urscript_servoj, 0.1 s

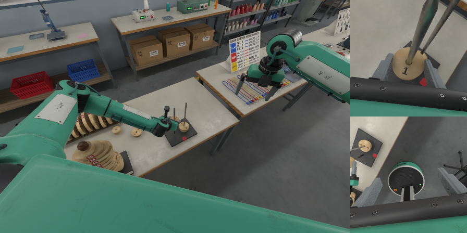R joints 83 41 -75 98 -94 100 -120, 611 -210 1234, 0 0 -100, -9 -100 0, 110. L joints 70 34 -120 99 -2 -51 -73, 620 133 931, 75 -18 -64, -24 -97 -1, 59. Torso joints 854. Base. Camera 129 16 1637, 59 13 -80, 22 -98 0
servoj([1.4442, 0.7188, -1.3171, 1.7034, -1.6426, 1.7464, -2.0903]) # right
rq_move(0) # right
servoj([1.2208, 0.5903, -2.0913, 1.7342, -0.0433, -0.8934, -1.2808]) # left
rq_move(117) # left
set_torso([0.854])
set_base([0.000, 0.000, 0.0000])

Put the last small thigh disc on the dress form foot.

servoj([1.1211, 0.5405, -2.0906, 1.5969, -0.1411, -0.8457, -1.2117]) # left
rq_move(140) # left
set_base([0.000, 0.000, -0.0001])
